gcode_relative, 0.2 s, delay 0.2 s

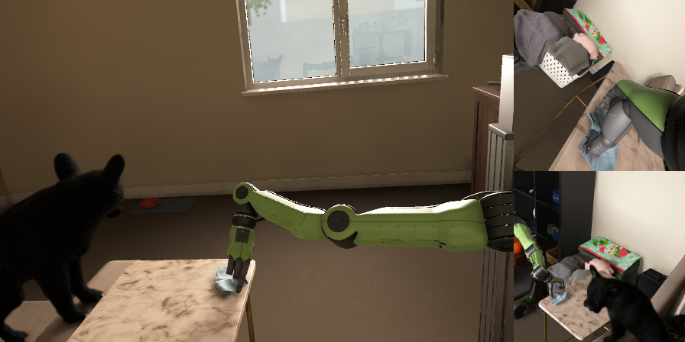R -43 -769 614, 4 -25 -97, 100 9 2, 52, tips 17 -2 123, 15 87 126, 6 44 74, -10 40 66. Camera 953 -524 1221, -94 -16 -29, -14 99 -10

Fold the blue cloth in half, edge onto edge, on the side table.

G91 G1 X-0.9 Y-1.8 Z-0.2 A-1.1 B0.3 C0.8 S0.0
M100 (thumb) 0.6 7.7 -1.8
M100 (index) 0.8 -5.8 -1.0
M100 (middle) 0.0 0.0 -1.6
M100 (ring) 0.0 0.0 -1.6
